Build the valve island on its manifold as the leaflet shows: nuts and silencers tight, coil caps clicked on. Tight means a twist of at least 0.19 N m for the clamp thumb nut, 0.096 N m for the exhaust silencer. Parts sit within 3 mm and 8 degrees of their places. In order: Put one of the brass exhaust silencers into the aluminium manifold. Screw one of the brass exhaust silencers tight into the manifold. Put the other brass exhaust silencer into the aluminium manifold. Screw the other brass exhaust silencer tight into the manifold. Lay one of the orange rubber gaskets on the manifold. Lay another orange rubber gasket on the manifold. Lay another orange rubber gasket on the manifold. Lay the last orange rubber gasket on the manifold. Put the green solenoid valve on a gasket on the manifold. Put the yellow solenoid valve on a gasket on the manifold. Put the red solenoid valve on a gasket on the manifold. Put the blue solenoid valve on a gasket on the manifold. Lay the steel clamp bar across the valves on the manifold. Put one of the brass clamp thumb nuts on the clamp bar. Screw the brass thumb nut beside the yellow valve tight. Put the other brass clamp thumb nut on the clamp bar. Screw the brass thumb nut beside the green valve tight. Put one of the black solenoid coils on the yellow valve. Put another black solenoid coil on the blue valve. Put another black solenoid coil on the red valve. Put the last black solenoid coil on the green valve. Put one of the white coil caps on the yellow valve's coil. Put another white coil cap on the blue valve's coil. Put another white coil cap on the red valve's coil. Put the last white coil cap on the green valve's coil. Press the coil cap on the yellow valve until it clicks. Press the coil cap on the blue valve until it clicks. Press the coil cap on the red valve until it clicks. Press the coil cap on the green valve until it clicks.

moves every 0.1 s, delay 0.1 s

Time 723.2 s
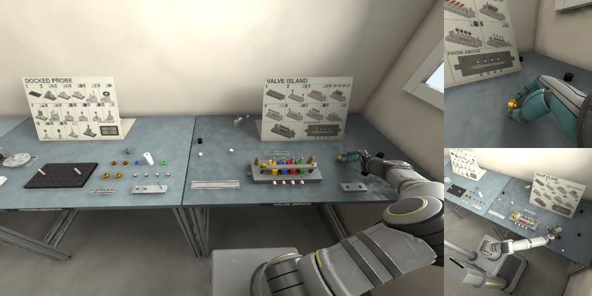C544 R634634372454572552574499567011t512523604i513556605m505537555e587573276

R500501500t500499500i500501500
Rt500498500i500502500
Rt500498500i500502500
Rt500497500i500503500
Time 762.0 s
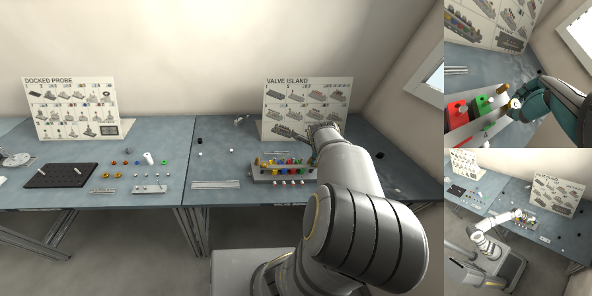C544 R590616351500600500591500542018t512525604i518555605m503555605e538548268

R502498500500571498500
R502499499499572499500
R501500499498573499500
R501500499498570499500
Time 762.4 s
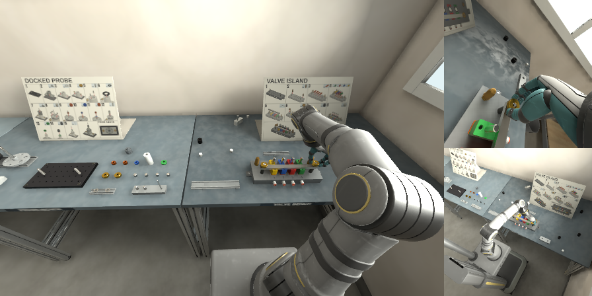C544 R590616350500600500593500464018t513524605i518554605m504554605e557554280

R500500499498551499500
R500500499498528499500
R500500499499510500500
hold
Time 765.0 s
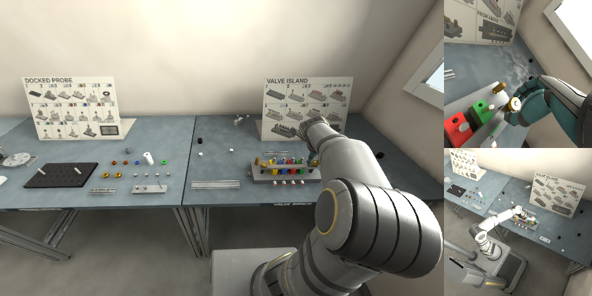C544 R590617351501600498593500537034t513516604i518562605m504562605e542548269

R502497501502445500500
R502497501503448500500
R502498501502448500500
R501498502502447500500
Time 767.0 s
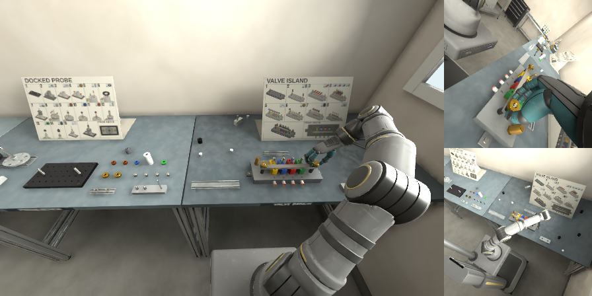C544 R588616350498600501400498500026t513520604i518557605m504559605e572565289

Rt500503500i500494500m500495500
R500500500500501500500t500504500i500496500m500494500
R499500500500517500500t500499500i500500499m500494500
R499500501500539500500i500500499m500497500
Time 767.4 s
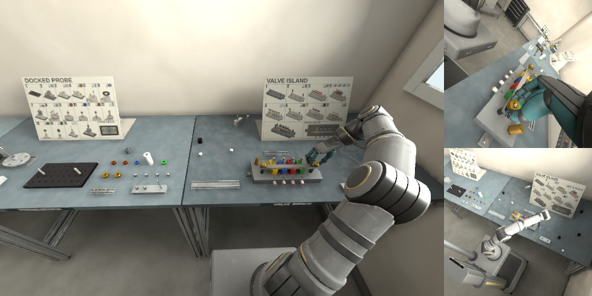C544 R588616350498600501400498500020t513521605i518554606m504554606e572565289

R499499501500559500500t500505499i500494499m500499499
R500499501500569500500t501511497i499492498
R501499501500572500500t501515496i499491498m500498498
R500499501501573500500t502513497
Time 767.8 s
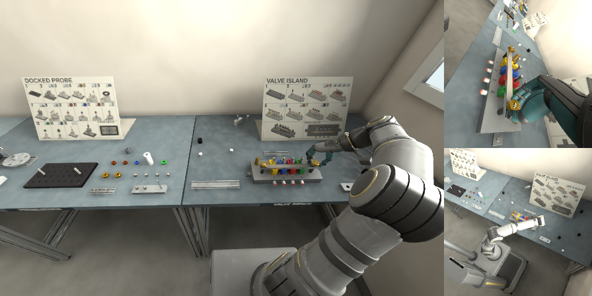C544 R588616351499600501420498560019t512521604i518552605m503553605e564556280

R500499501501572500500m500497499
R501499501500572499500
R501500501500568500500i500491497
R501500500500563499500
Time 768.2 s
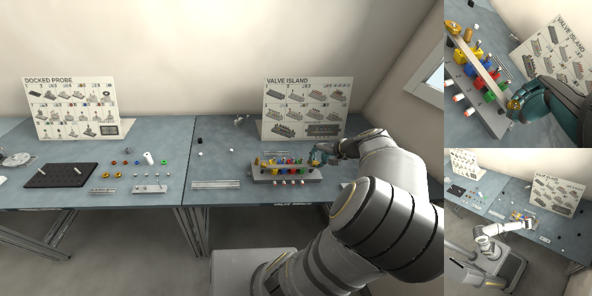C544 R589616351500600501502499600018t512523604i518552606m503554605e543548267

R501500500501558499500
R500499501500554499500
R500499501500552499500m500495498e485500503
R500500501500552499500
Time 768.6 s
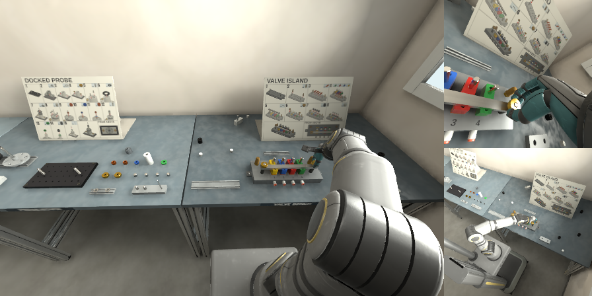C544 R590616351501600501556499583018t512524604i519553606m503554606e537548264

R501500500499556499500
R501500500499560499500t504510498i498490497
R502499500500566499500
R502498500500569498500
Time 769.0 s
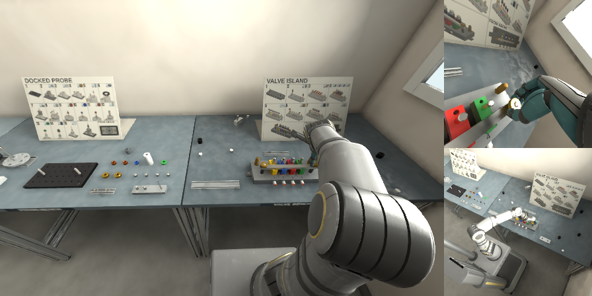C544 R590617351500600499595500532018t513524604i519554606m503554605e538548268

R502498500500572498500
R501499500499572499500
R501499499498573499500
R500500499497569499500
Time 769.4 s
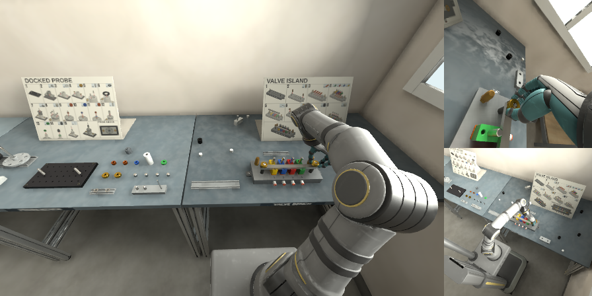C544 R590616350500600500588500453018t514523605i518553606m503553605e556554281

R500500499497549499500
R500500500498527500500
R499499500499509500500t500511497i499489497
hold
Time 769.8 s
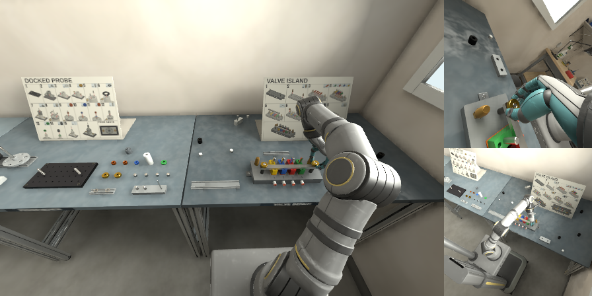C544 R590616349500600498551498414018t514523605i518553606m503553605e563563294

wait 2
Rt500506499i500495499m500498500
Rt501500500i500501500m500499500
Rt500499500m500501500
Rt500498500i500501500m500502500
R500500500t500498500i500502500m500503500
Rt500497500i500502500m500503500
Rt500494500i499510499m500507500
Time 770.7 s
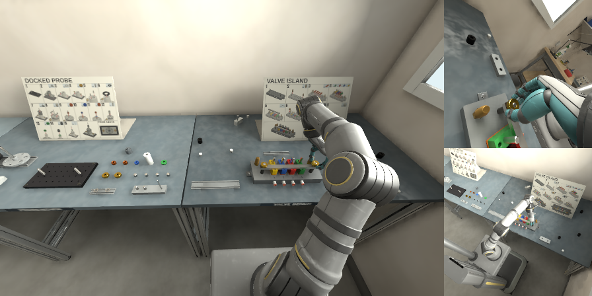C544 R590616349500600498551498414022t514521605i518556607m503555606e563563295

Rt499496500i499508499
Ri500505499m501505500
hold
Ri500499500
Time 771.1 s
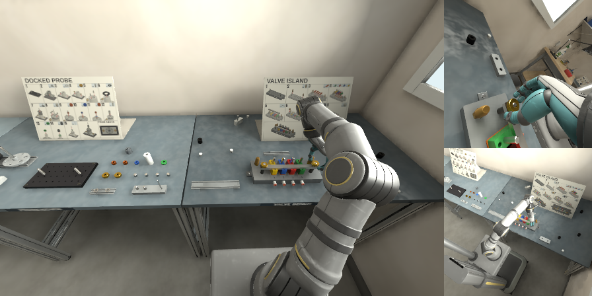C544 R590616349500600498551498414034t513516605i517563606m503562606e563563295

hold
R500500500500488500500
R500500501501465500500
R500499501501445500500e482472461
R500499500500433500500
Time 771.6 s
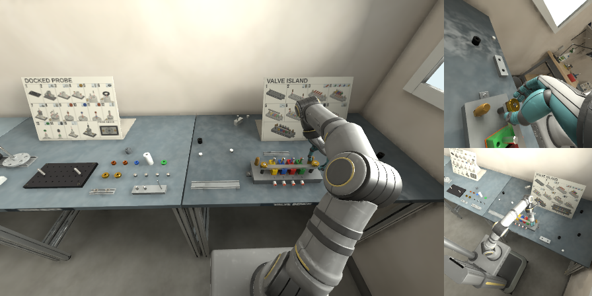C544 R590617349500600498562498421034t513516605i517563606m504563606e562561292

R499499500500429500500
R499500500500428500500
R498500500500429500500
R499501500500431500500
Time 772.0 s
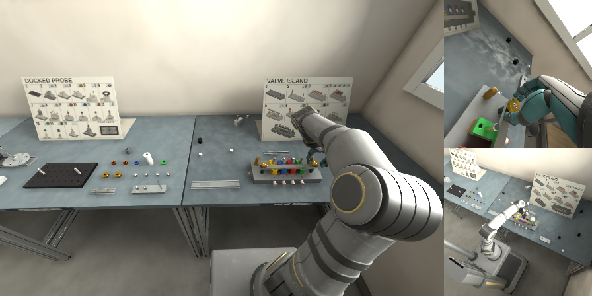C544 R590617350501600499599499489034t513516605i517563606m504563606e551551276

R500499500501435500500
R501498501502440499500
R502496501502445499500
R502497501502448500500
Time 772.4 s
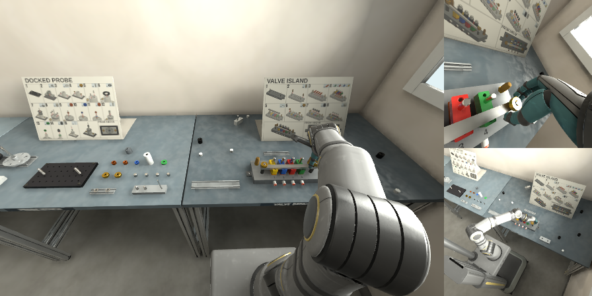C544 R589617351501600499579500562034t513516605i517563606m504563606e535548266

R502498501501448500500
R501498502502447501500
R500499502501441501500
R500499502501435501500
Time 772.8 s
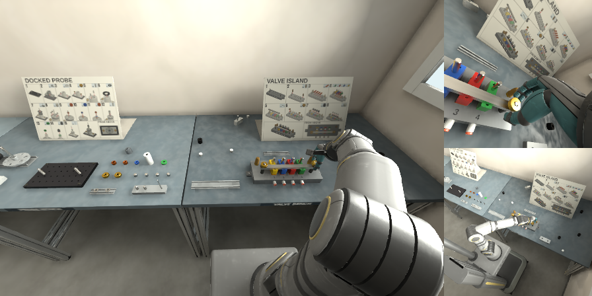C544 R589617351502600500530499595034t513516605i517563606m504563606e538548265

R500499502501430501500
R500499501501428501500
R500499500501427501500
R500500499500427501500
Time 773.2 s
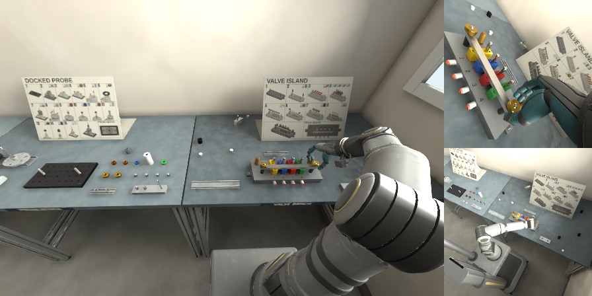C544 R588616351501600502455499589034t513516605i517563606m504563606e552550272

R501500499499427501500e549533538
R501501499499429501500
R502500499499447501500
R501500499499470501500
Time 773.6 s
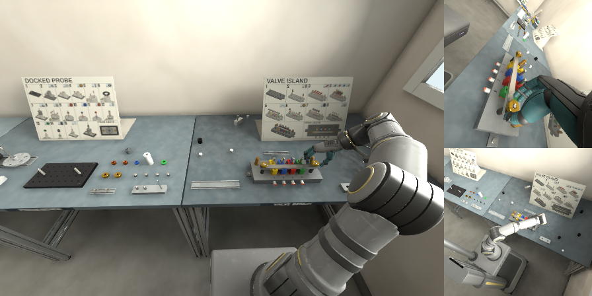C544 R588616351499600502403499526034t513516605i517563606m504563606e568560284

hold
Rt500503500i500497500m500498500
Rt500507500i500494500m500494500
Ri500494500
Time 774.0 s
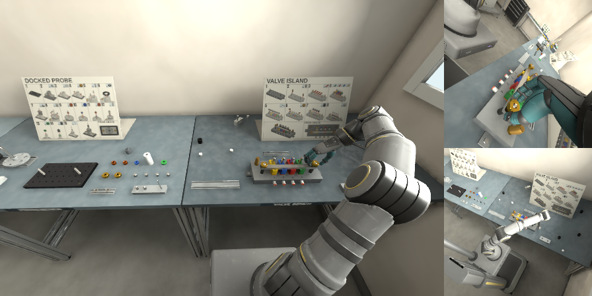C544 R588616350498600501400498500034t513516605i517562606m504562606e571564289

Rt500506500i500494500m500494500
Rt500501500i500494500m500494500
Ri500494500m500494500
Rt500500499i500493499m500494499
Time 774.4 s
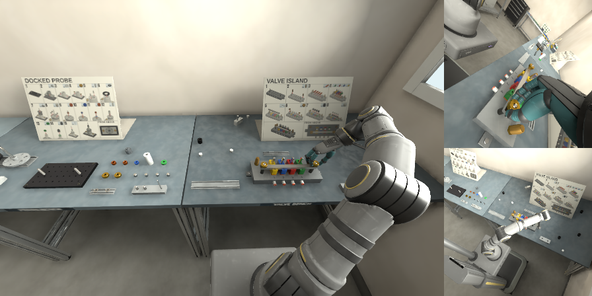C544 R588616350498600501400498500021t513521605i517555606m504555606e571564289

Rt500507499i500497499m500499499
Rt501512497i500496498m500499498
Rt501516496i500494497m500498498
R500500501500501500500
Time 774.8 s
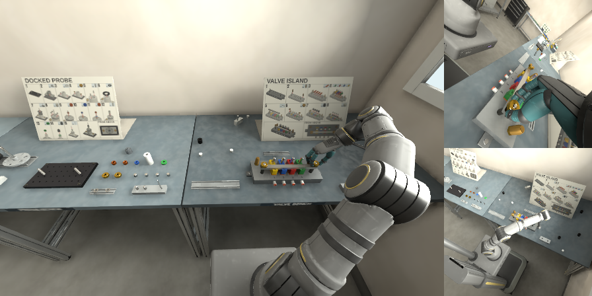C544 R588616350498600501400498500019t513521605i518553606m503554605e571564289

R499500501500518500500t501513497m500496499
R499499501500541500500i499493498
R499499501500560500500t501511497m500497499
R499499501500569500500t501509498i499495499m500498499
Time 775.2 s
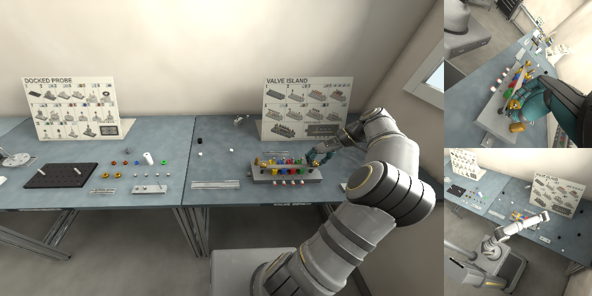C544 R588617350499600501402498517018t513523605i518553605m503553605e569562286

R499499501500572500500t501510497i500494498
R499499501501572500500t501512497i500493498m500497499
R500499501501572500500t501513497
R500499501501571500500
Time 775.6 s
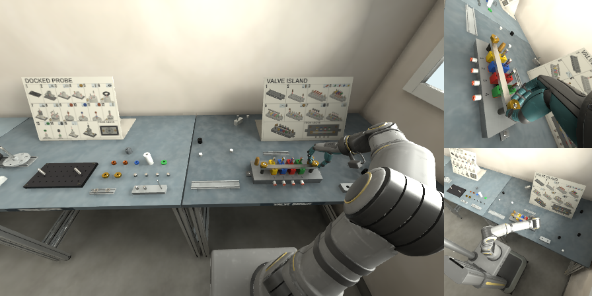C544 R588617351500600501445499584018t512522605i518553605m503554605e555551274

R501499501500568500500
R501500501500562500500t503512497
R501500501500557499500
R500500501500554499500i499491497m501495498
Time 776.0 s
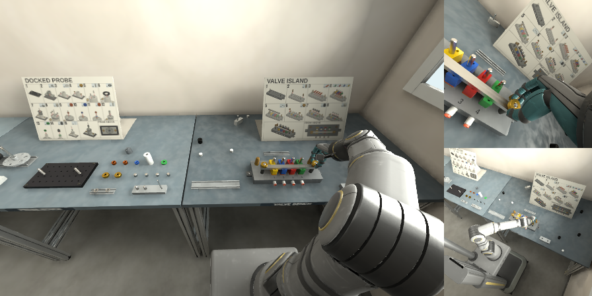C544 R589617351500600501522499598018t512524604i518554605m503555605e540548265

R500500501500552499500e486501504
R501500501500553499500
R501500500499556499500
R501500500499561499500
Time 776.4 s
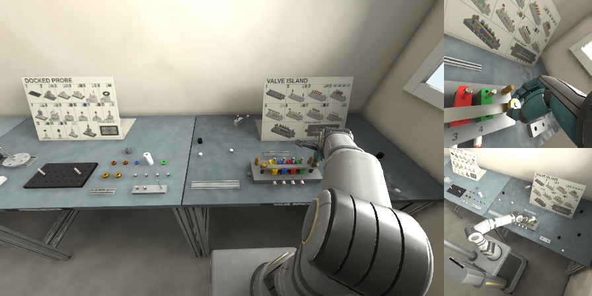C544 R590617351500600501574499567018t513524604i518554605m503555605e535548265

R502499500499566498500
R502499500500570498500
R502499500500572498500t501509497m500494498
R502499500499572498500
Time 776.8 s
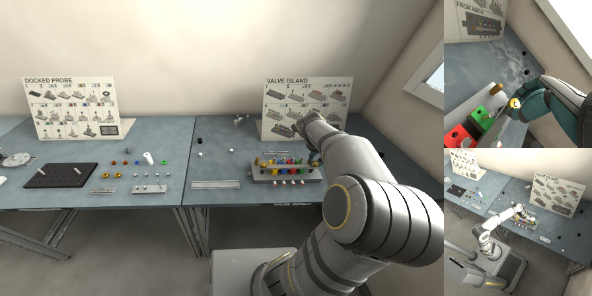C544 R590617350500600500600500501018t514525604i519555606m504555605e548550273

R501500499498572499500
R500500499498567499500
R499500499498547499500
hold
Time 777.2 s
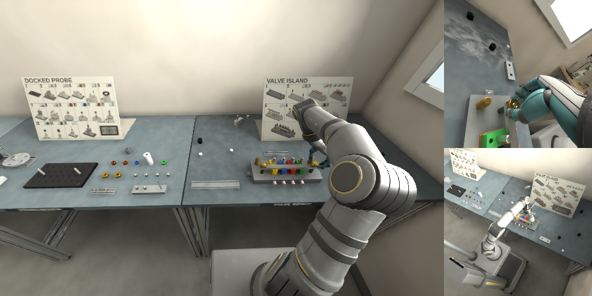C544 R590617349500600499568499427018t513523604i518553605m503553605e561560290

hold
hold
hold
Rt500508498i499494498m500498499
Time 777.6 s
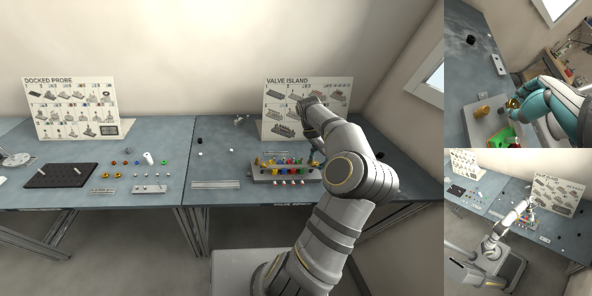C544 R590617349501600498551498414018t514523604i518553605m503553605e563563295

Rt500502500i500498500m500499500
Rt500499500i500501500m500501500
Rt500499500i500501500m500501500
Rt500498500i500502500m500502500
Rt500498500i500502500m500503500
Rt500494500i500507500m500507500
Rt499495500m500507500
Rt499497500i499505500
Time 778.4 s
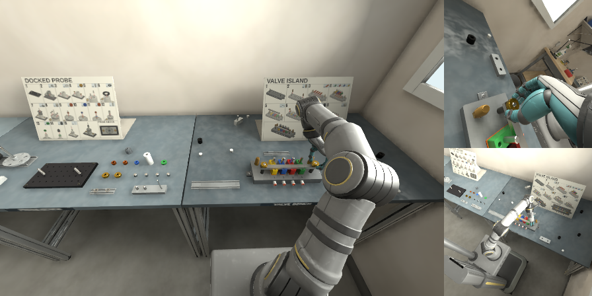C544 R590617349501600498551497414026t514519605i519558606m503557605e563563295

hold
R501500500500495500500
R501500500500475501500
R501500501501453501500
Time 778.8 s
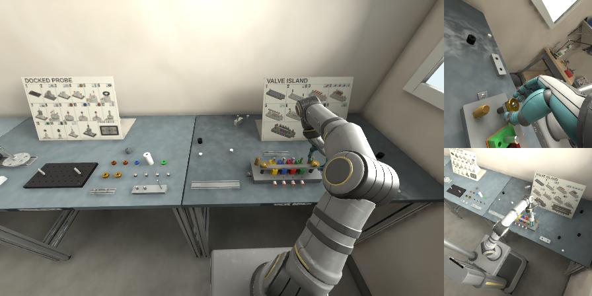C544 R590617349501600498552498415034t513516605i518562606m503562605e563563294

R500499501501436500500e477469454
R499498501500430499500
R499499500500428499500
R498499500500428500500
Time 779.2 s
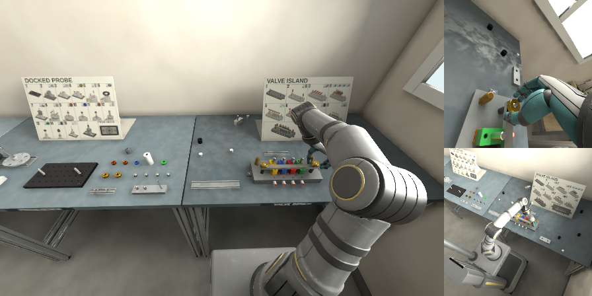C544 R591617350501600499592499461034t513516605i518562606m503562605e556554282

R498501500500430500500
R499500500500433500500
R501499501501438500500
R502497501502444500500
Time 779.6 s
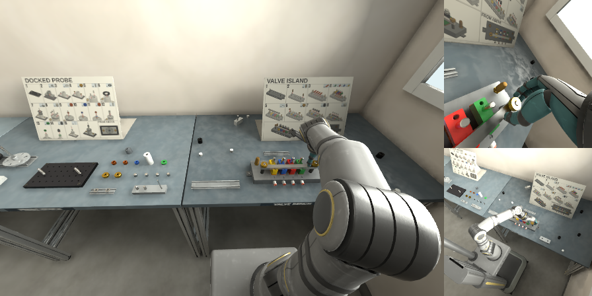C544 R590617351501600498591500541034t513516605i518562606m503562605e539548268

R503496501502447500500
R502497501502448500500
R502498501502447500500
R501499502502444501500
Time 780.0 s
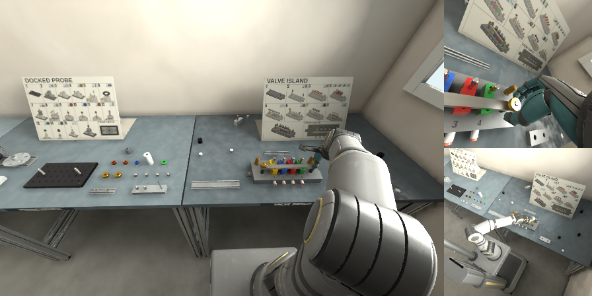C544 R590617351501600500549500587034t513516605i518562606m503562605e536548264

R500499502501438501500
R500499502501432501500
R500499501501429501500
R500499500501427501500
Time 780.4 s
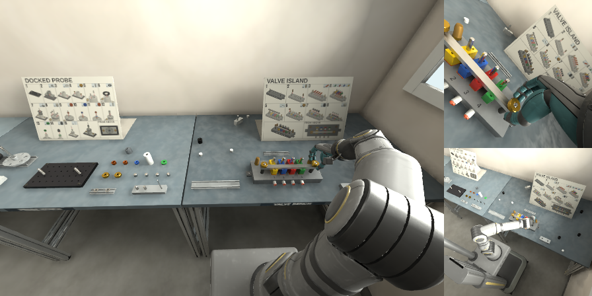C544 R589617351501600501483499598034t513516605i518562606m503562605e546549269

R500500500500427501500
R500500499500427501500
R500501500499428501500
R501500499499438501500
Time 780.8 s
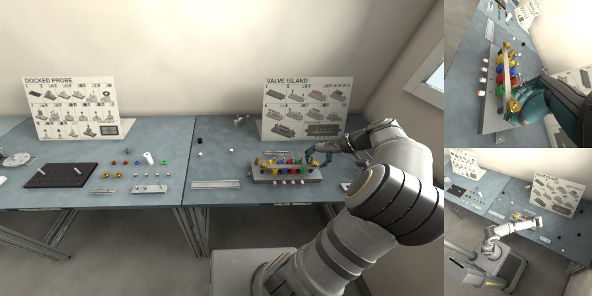C544 R588616351500600502415499553034t513516605i518562606m503562605e562556280

R501500500499460501500
hold
hold
Rt500506500i500494500m500495500
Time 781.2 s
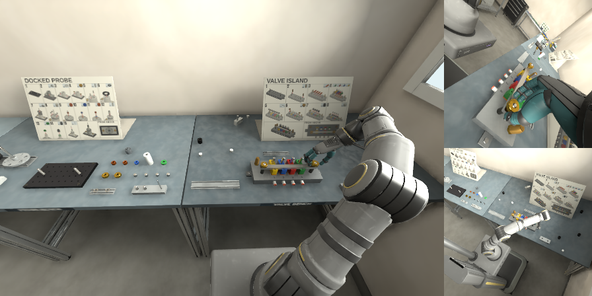C544 R588616350498600501400498501034t513516605i518562606m503562605e570564289

R500500500
Ri500494500m500495500
Rt500505500i500494500m500495500
Rt500499500i500494500m500495500
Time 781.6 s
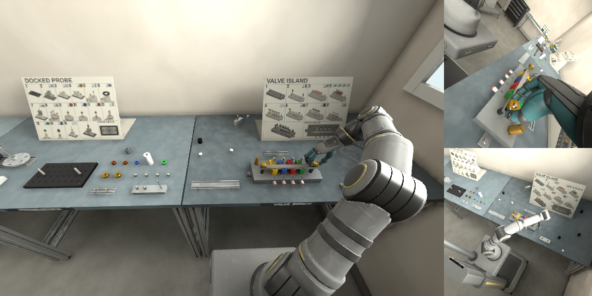C544 R588617350498600501400498500024t513521605i518557606m503558605e570564289

Rt500499500i500494500m500495500
Ri500498500m500495500
Ri500499499m500495500
R500500501500510500500t500505499i500495498m500499499
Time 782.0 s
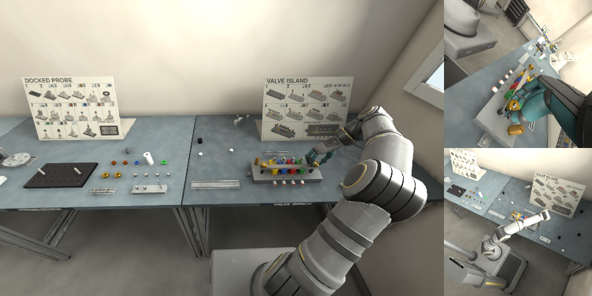C544 R588616350498600501400498500021t513519605i518553606m503552606e571564289

R500500501500532500500t501510498i500492498m500499499
R500500501500553500500t501511498
R500499501500567500500i499492498m501498499
R500499501500571500500
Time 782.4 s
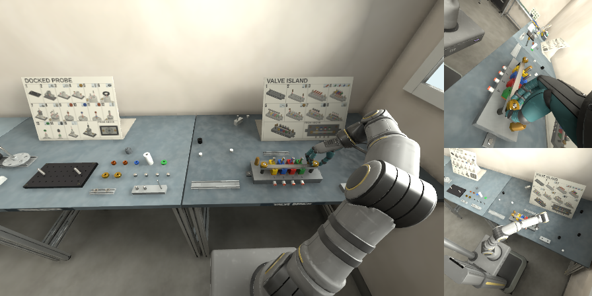C544 R588617351499600501404498528019t512521605i518552606m503552605e567560285

R500500501500572500500t502510497i499492497m500497498
R500500501500572500500t502512497i499491497
R500500500500572500500
R501500500501570500500
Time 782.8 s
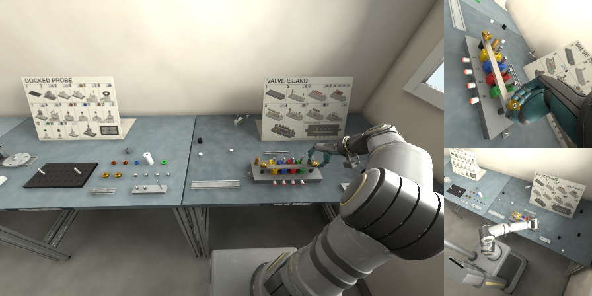C544 R588617352500600501456499590018t512521604i518551606m503552605e552550273

R501500500500564500500
R501500500500559499500
R500500500500555499500e477499494
R500500500500553499500
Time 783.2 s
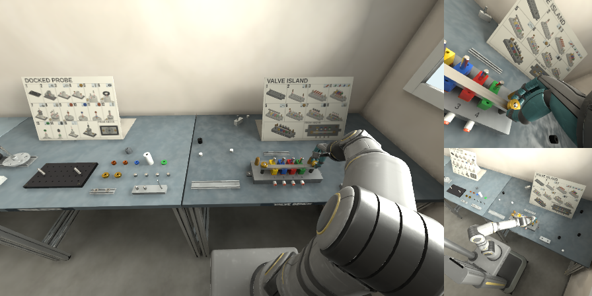C544 R590617351500600501531499595018t512523604i518553606m503553605e539548265

R500500500500552499500
R500500500499555499500
R501500500499559499500t503508498m501494499
R501499500499564498500
